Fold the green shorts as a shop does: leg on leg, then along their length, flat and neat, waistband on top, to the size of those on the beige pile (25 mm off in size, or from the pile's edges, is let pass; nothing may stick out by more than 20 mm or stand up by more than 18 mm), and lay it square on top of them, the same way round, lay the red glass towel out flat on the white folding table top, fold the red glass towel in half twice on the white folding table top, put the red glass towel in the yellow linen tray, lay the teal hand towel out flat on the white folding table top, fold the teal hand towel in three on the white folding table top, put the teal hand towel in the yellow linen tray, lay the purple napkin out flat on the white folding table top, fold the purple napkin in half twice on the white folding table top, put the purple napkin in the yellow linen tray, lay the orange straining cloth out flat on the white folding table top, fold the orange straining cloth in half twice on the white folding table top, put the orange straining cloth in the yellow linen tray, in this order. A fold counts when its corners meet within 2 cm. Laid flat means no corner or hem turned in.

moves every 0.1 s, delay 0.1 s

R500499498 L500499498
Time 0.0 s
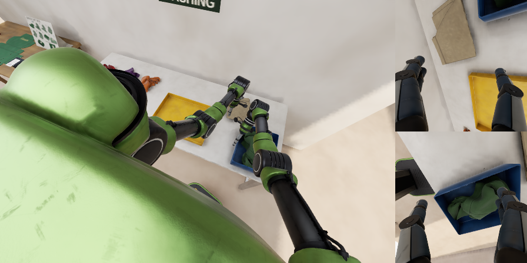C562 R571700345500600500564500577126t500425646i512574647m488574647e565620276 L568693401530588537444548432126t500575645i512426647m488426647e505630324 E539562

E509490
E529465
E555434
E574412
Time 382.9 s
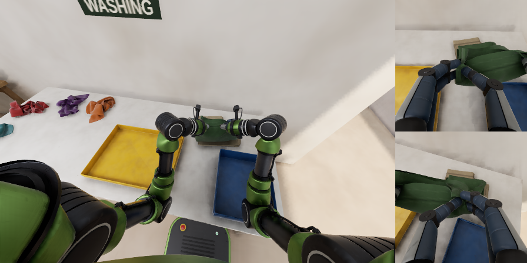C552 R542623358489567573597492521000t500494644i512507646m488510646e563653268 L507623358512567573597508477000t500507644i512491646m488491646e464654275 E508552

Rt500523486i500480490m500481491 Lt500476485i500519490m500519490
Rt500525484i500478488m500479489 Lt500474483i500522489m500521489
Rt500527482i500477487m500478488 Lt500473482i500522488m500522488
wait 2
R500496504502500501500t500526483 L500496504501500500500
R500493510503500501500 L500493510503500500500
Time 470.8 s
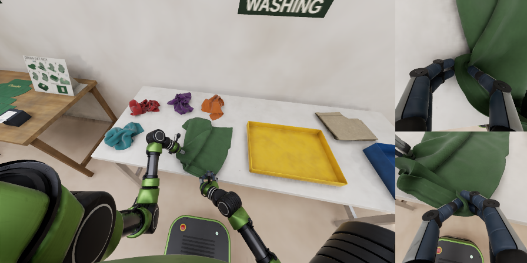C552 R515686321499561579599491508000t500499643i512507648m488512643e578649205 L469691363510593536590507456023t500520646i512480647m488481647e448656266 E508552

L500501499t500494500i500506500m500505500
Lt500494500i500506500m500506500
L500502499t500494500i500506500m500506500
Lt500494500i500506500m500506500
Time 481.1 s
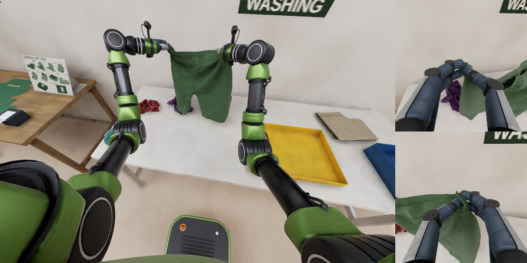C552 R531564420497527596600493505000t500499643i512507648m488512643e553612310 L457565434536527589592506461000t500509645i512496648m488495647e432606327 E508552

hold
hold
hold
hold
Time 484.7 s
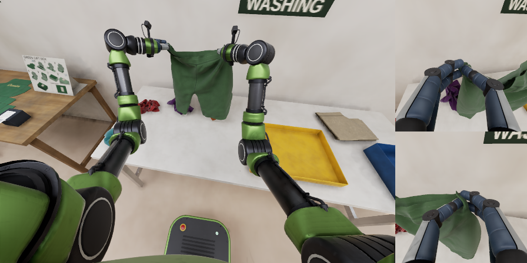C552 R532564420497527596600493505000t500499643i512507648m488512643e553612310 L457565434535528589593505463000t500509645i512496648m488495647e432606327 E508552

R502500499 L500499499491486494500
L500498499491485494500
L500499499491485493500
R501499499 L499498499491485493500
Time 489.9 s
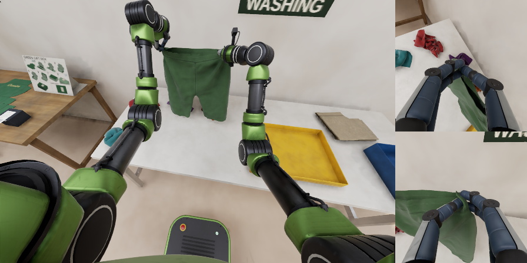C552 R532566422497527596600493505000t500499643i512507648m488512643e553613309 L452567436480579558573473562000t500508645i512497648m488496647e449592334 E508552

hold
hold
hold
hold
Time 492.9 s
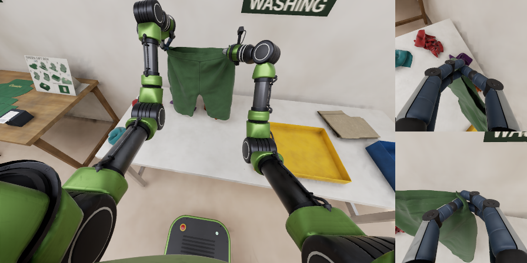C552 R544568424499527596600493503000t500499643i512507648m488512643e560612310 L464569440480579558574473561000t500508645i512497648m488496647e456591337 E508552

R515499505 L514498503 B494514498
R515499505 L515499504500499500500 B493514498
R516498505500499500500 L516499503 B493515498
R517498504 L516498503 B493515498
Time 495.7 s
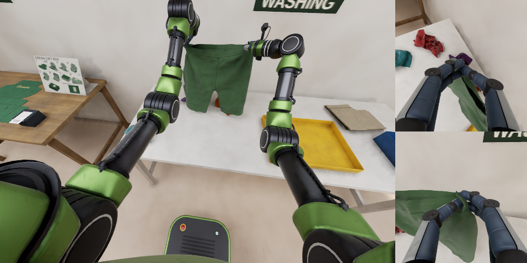C552 R562567436494527596599493508000t500499643i512507648m488512643e569602315 L481568448478579558571473565000t500508645i512497648m488496647e465580337 E508552

hold
hold
hold
hold
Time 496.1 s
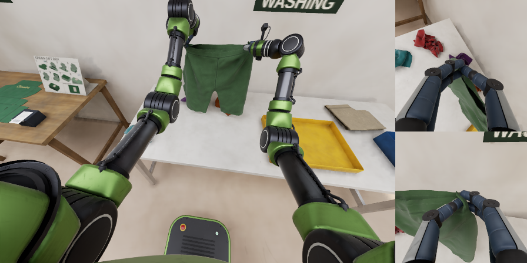C552 R569566439494527596599493508000t500499643i512507648m488512643e576601318 L488567450478579558571473565000t500508645i512497648m488496647e472579339 E508552

hold
hold
R500499499 L499499499
R499502503 L499502503502500500500
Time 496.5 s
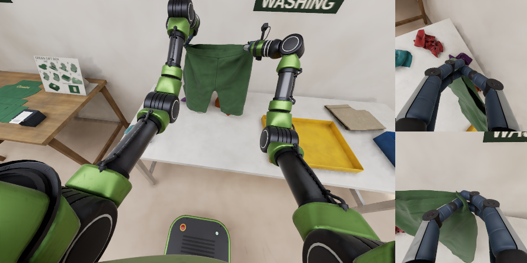C552 R569566439494527596599493508000t500499643i512507648m488512643e576601318 L488567450478579558571473565000t500508645i512497648m488496647e472579339 E508552

R498506509 L498506507504501501500
R497515514499500500500 L497514512506502502500
R497522515498500500500 L497521513508502503500
R497529508498500499500 L498528507507502502500
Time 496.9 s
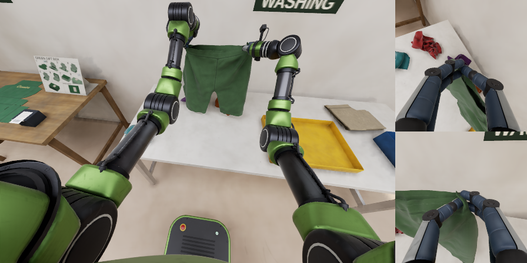C552 R568568442494527596599493508000t500499643i512507648m488512643e575599318 L488569453477576561572471563000t500508645i512497648m488496647e471581339 E508552

R498532498498500499500 L499531498
R498532489498500499500 L498532489
R499530483498500500500 L498531483
R498528479497500500500 L497530478
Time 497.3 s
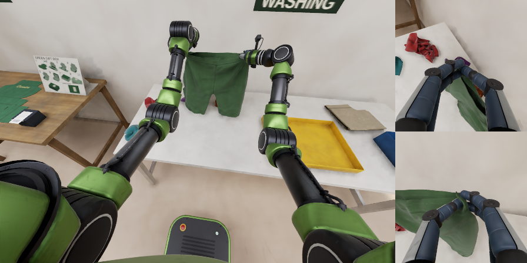C552 R561581440494530595599493508000t500499643i512507648m488512643e568605314 L480581452477572565574469560000t500508645i512497648m488496647e463593333 E508552

R498528477497500500500 L497528476
R497526475496500500500 L497526474
R497525473 L497525473499500500500
R497523471497500500500 L497524471
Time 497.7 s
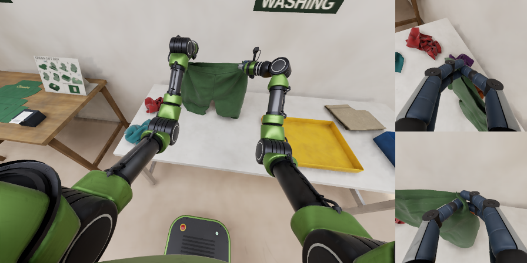C552 R567590436494534594599493509000t500499643i512507648m488512643e574613311 L486590447477572566574469560000t500508645i512497648m488496647e469604330 E508552

R497523470497500499500 L496522471t500483492i500516492m500513494
R497521470496500499500 L496522470t500485493i500515493m500512495
R496521471 L495522471
R496522471497500500500 L496522471499500500500m500512494
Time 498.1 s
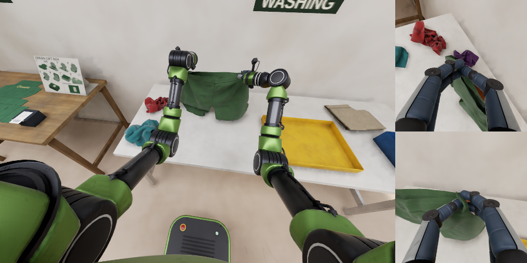C552 R566598426494537593599493509000t500499643i512507648m488512643e573623304 L485598437478572565574469560000t500508645i512497648m488496647e468616324 E508552

R496523471497500500500 L496522472
R496524472496500500500 L496522472499501500500t500483492i500516492m500513494
R496524472 L496523472t500484492i500515492m500511494
R497524472497500500500 L496524472499502500500
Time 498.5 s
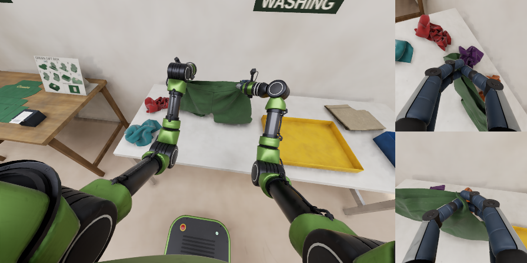C552 R565607416494541591599493509000t500499643i512507648m488512643e571631296 L484607428478573565574470560000t500508645i512497648m488496647e467625316 E508552

R497524472497500500500 L497525472
R497523472497500499500 L497525471499502500500t500485493
R496523472497500499500 L497525471
R496523472497500500500 L496524472499502500500
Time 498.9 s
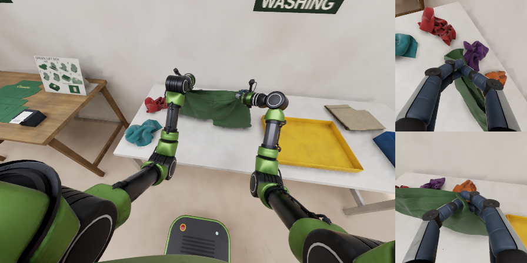C552 R564615407494544590599494509000t500499643i512507648m488512643e570638288 L483615418479573565576470558000t500508645i512497648m488496647e465634307 E508552

R496523471496500500500 L496524472
R497523471496500500500 L497524472500502500500
R497523472 L497523472500502500500
R497519477498500500500 L498519476
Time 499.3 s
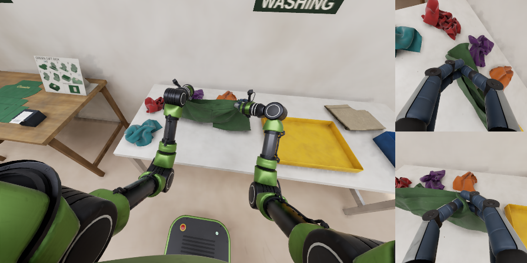C552 R563624397495548588599494509000t500499643i512507648m488512643e568644279 L482624409481574565577470557000t500508645i512497648m488496647e462642297 E508552

R497515482498500500500 L498514481499501500500
R498508489 L499508489
hold
R500500498
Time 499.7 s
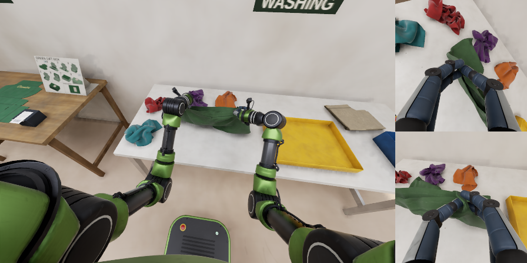C552 R562630391495550587599494509000t500499643i512507648m488512643e567647272 L481630402482574565578471556000t500508645i512497648m488496647e460646290 E508552

hold
hold
hold
hold
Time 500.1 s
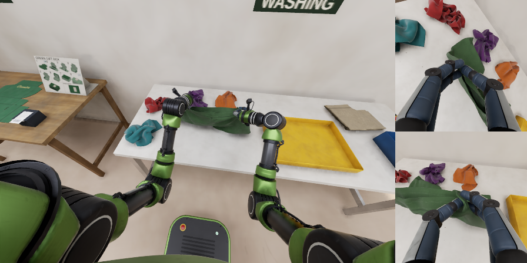C552 R562630391495550587599494510000t500499643i512507648m488512643e567647272 L481630402482574564578471556000t500508645i512497648m488496647e460646289 E508552

R499499499 L499499499
R498499500 L498499499
hold
hold
hold
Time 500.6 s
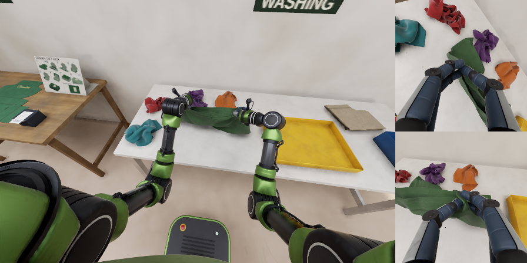C552 R561630391495550587599494510000t500499643i512507648m488512643e567647272 L481630402482574564578471556000t500508645i512497648m488496647e460646290 E508552

hold
L500499499
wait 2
R500501495 L499502496500501500500
R499505490499500500500 L498506491
R498512483 L497512483500502500500
R498518477498500500500 L497518477500503500500
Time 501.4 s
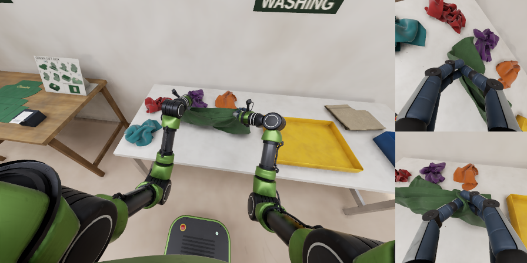C552 R561632389495550586599494510000t500499643i512507648m488512643e567648271 L481632400482575564578471555000t500508645i512497648m488496647e460646288 E508552

R498521473 L497522473500503500500
R498522472498500499500 L497523472500503500500
R497523472498499499500 L497523472500503499500
R497523472497499499500 L497523472499504499500
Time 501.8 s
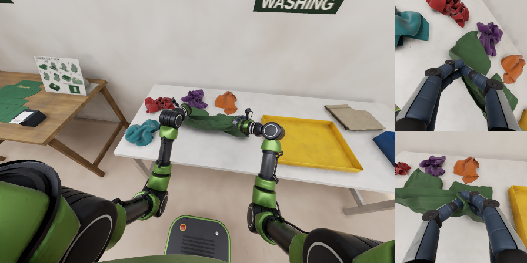C552 R561639381495552585599494510000t500499643i512507648m488512643e565651262 L480639392485574565580471552000t500508645i512497648m488496647e457651278 E508552

R497523472497500500500 L496524471
R498523471 L496524471499503500500
R498523471498500500500 L496524471499503500500
R497524471498500500500 L497523472500504500500
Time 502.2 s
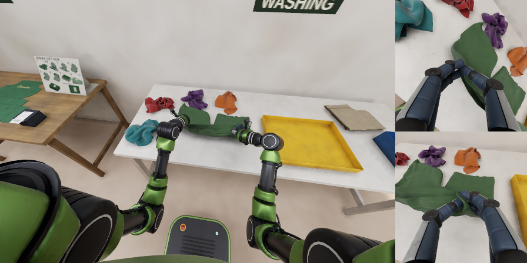C552 R560648371495554584599494510000t500499643i512507648m488512643e563654252 L479648382488575565582471549000t500508645i512497648m488496647e454654266 E508552

R497524472497500500500 L497524472500504500500
R497524472497500500500 L497524472500503500500
R497523472 L496524472499503500500
R497523472498500500500 L497524472499503500500
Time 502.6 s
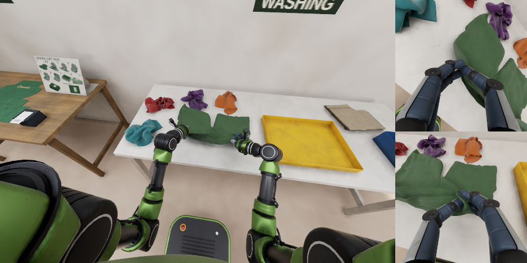C552 R559656361495557582599494510000t500499643i512507648m488512643e561655241 L478657373491575565584471546000t500508645i512497648m488496647e451655254 E508552

R497523472498500499500 L496524472499504500500
R497524472497500499500 L497524472499504500500
R497524472497500500500 L497524472500504500500
R497524472497500500500 L497524471500503500500
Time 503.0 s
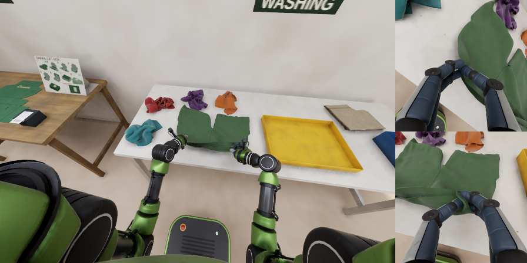C552 R558665352495559581599494511000t500499643i512507648m488512643e558655230 L477665363494576564586472542000t500508645i512497648m488496647e448655242 E508552

R498523471 L497523470499503500500i500514493
R498522471498500500500 L496523470499504500500
R497522470 L496523471500504500500
R496522471 L495523470500504500500
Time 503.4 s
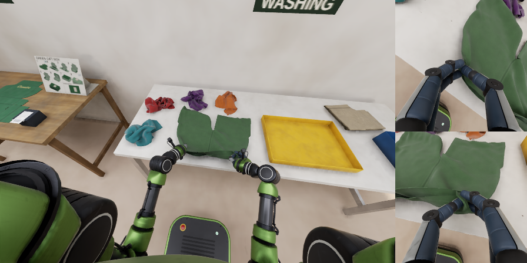C552 R557673342495561579599494511000t500499643i512507648m488512643e555654220 L476674353496577564588472539000t500508645i512497648m488496646e445653230 E508552

R496522470 L496522470500504500500
R497521470 L496521470500504500500
R497520469 L496520470500504500500
R497518468 L495519469500504500500
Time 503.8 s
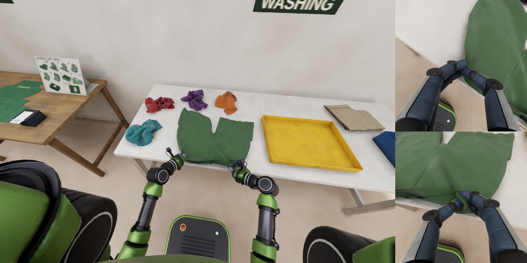C552 R556681332495561579599494511000t500499643i512507648m488512643e551651209 L475682343499576564590472534000t500507645i512501646m488495646e444649218 E508552

R497515471 L496516472
R497511476 L497512477500502500500
R498507485 L498507485
R499504492
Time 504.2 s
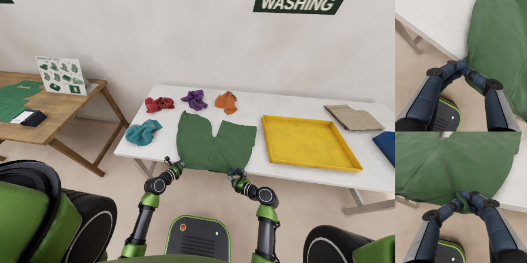C552 R555686323495561579599494511000t500499643i512507648m488512643e547648200 L473687334502576565591472531000t500507645i512501646m488495646e443645209 E508552

hold
hold
hold
hold
R500499500
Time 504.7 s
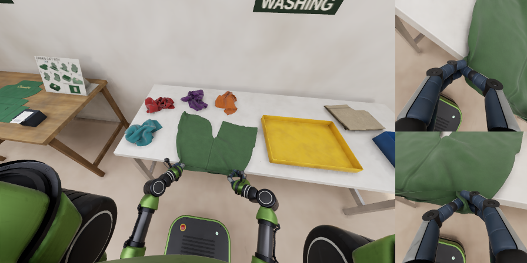C552 R555687322495562579599494511000t500499643i512507648m488512643e546647199 L473687333502576564591472531000t500507645i512501646m488495646e443644207 E508552

hold
L501500500
hold
hold
L500500500
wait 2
R501500499t500524484i500471484m500489495
R502500499t500507494i500488492m500499499
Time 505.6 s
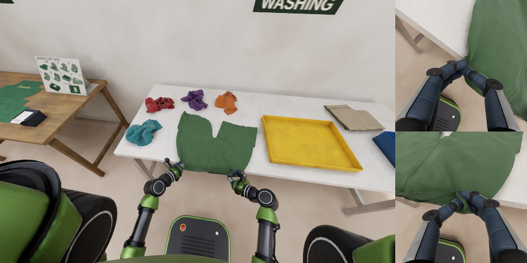C552 R555687322495562579599494511000t500499643i512507648m488512643e546647199 L473688333502576564591472531000t500507645i512501646m488495646e443644207 E508552

Rt500479502i500515498m500516503
Rt500468502i500525498m500525503
Rt500464503i500528499m500526503
R500500500t500473501i500524500m500516501
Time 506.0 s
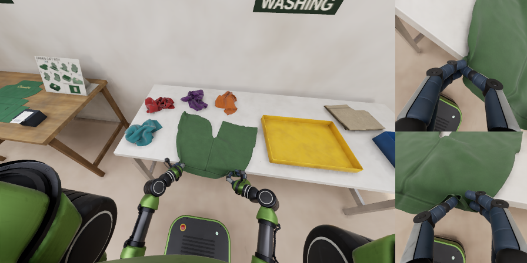C552 R555687322495562579599494511029t500478645i512521647m488528646e546647199 L473688333502576564591472531000t500507645i512501646m488495646e443644207 E508552

Rt500488500i500513500m500506500
Ri500505500
hold
hold
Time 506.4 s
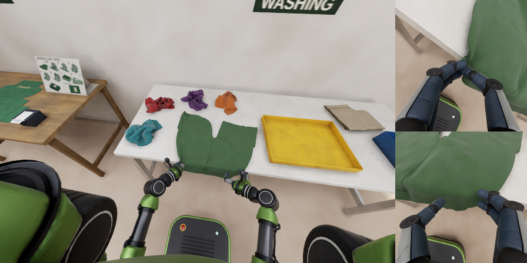C552 R555687322495562579599494511060t500461645i512538647m488538646e546647199 L473688333502576564591472531000t500507645i512501646m488495646e443644207 E508552

hold
hold
hold
R500501501
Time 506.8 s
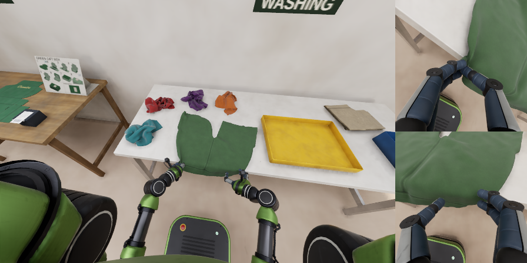C552 R555687322495562579599494511060t500461645i512538647m488538646e546647199 L473688333502576564591472531000t500507645i512501646m488495646e443644207 E508552

hold
hold
hold
hold
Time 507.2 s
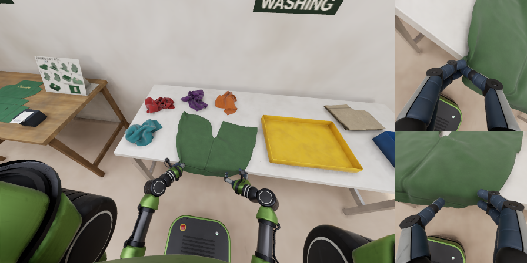C552 R555687322495562579599494511060t500461645i512538647m488538646e546647199 L473688333502576564591472531000t500507645i512501646m488495646e443644207 E508552

hold
hold
hold
hold
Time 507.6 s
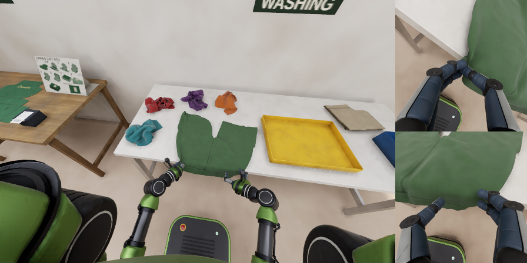C552 R555687322495562579599494511060t500461645i512538647m488538646e546647199 L473688333502576564591472531000t500507645i512501646m488495646e443644207 E508552

hold
hold
hold
hold
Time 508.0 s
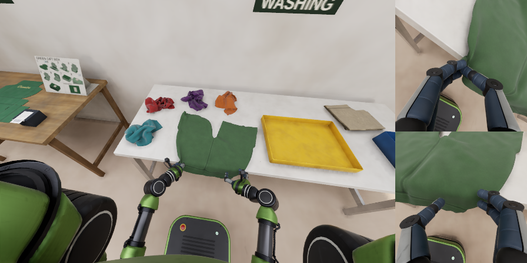C552 R555687322495562579599494511060t500461645i512538647m488538646e546647199 L473688333502576564591472531000t500507645i512501646m488495646e443644207 E508552

hold
hold
hold
hold
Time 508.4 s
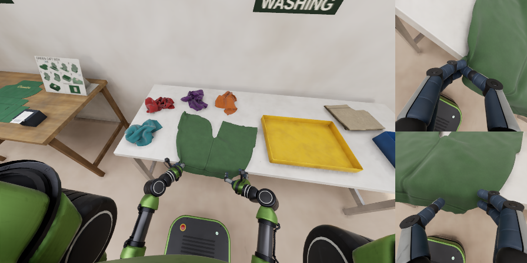C552 R555687322495562579599494511060t500461645i512538647m488538646e546647199 L473688333502576564591472531000t500507645i512501646m488495646e443644207 E508552

hold
hold
hold
hold
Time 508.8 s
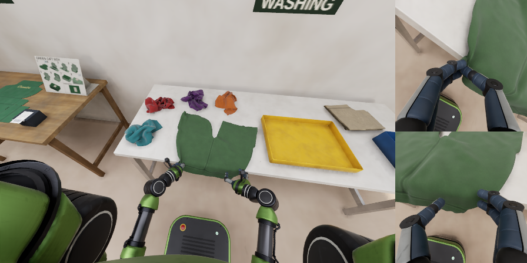C552 R555687322495562579599494511060t500461645i512538647m488538646e546647199 L473688333502576564591472531000t500507645i512501646m488495646e443644207 E508552

hold
hold
hold
hold
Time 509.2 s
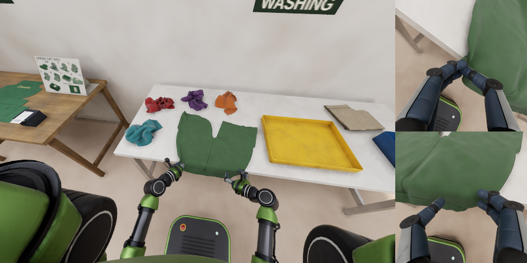C552 R555687322495562579599494511060t500461645i512538647m488538646e546647199 L473688333502576564591472531000t500507645i512501646m488495646e443644207 E508552

hold
R500491502499503500500t500499500i500502500m500502500
R500481505497506500500t500496500i500505500m500504500
R501471513494509500500t500493500i500507500m500507500
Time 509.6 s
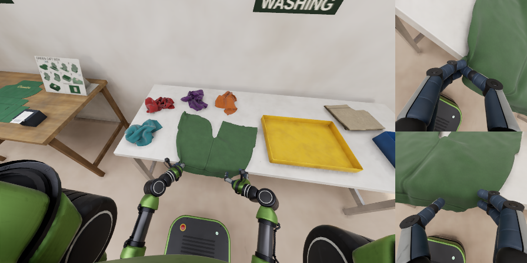C552 R555686323496562578599495509061t500460645i512538647m488539646e546647199 L473688333502576564591472531000t500507645i512501646m488495646e443644207 E508552

R503466521492510500500t500496500i500504500m500504500
R507467532491509501500t500492500i500508500m500508500
R511472540491507501500t500496500i500504500m500504500
R515477546492505502500t500492500i500509500m500509500
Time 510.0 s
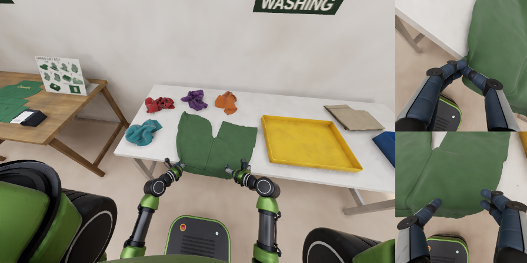C552 R557675331504569572600495499075t500453645i512545647m488545647e552650205 L473688334502576564591472531000t500507645i512501646m488495646e443644207 E508552

R516482549493504501500t500497500i500504500m500504500
R517486550494503501500t500492500i500508500m500508500
R517489550494503501500t500496500i500504500m500504500
R516492550494504502500t500493500i500507500m500507500
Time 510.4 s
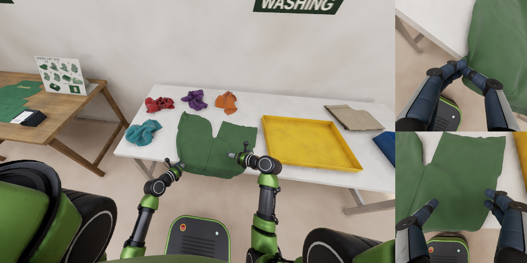C552 R562669347506575565600497494089t500447646i512552647m488552647e557655228 L473688333502576564591472531000t500507645i512501646m488495646e442644207 E508552

R516496550494505502500
R515500550495505501500
R515504550495506501500
R514508549496506501500
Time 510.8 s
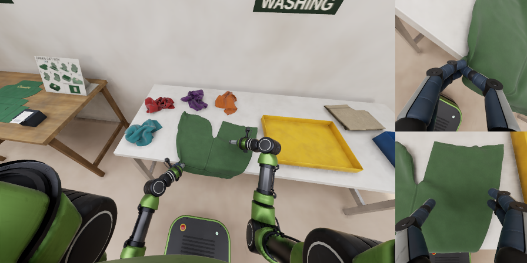C552 R568669365508580559599498489099t500442646i512558647m488558647e562654249 L473688333502576564591472531000t500507645i512501646m488495646e442644207 E508552

R513511548496506502500
R513514547496505502500
R513517546496505501500
R513521545496505501500
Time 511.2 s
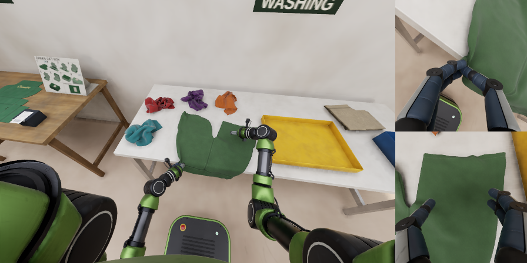C552 R573673382510584554598499482099t500441646i512558647m488558647e566650266 L473688333502577564591472531000t500507645i512501646m488495646e442644207 E508552

R512523542497505501500
R510521535497505501500
R507517525
R504510514499502500500
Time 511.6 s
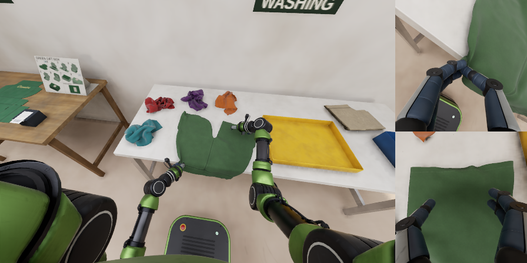C552 R577681396512586549597500476099t500441646i512558647m488558647e569643280 L473688333502577564591472531000t500507645i512501646m488495646e442644206 E508552

hold
hold
hold
hold
hold
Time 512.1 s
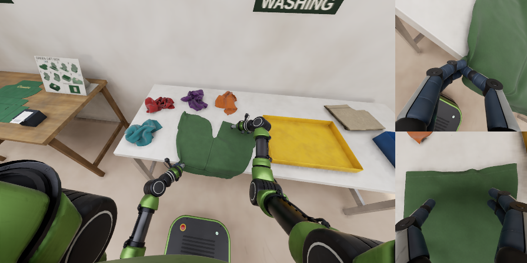C552 R578683399513586549597500475099t500441646i512558647m488558647e570641283 L473688333502576564591472531000t500507645i512501646m488495646e442644206 E508552

R500500500
R500501500
R500502499
R499504499
R500505499
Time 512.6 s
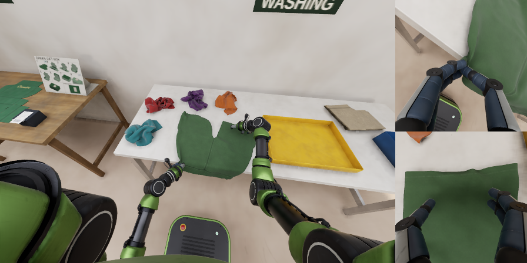C552 R578684399513586549597499475099t500441646i512558647m488558647e570641283 L473688333502577564591472531000t500507645i512501646m488495646e442644206 E508552

R500506499
R500506499
R500506499
R500506499
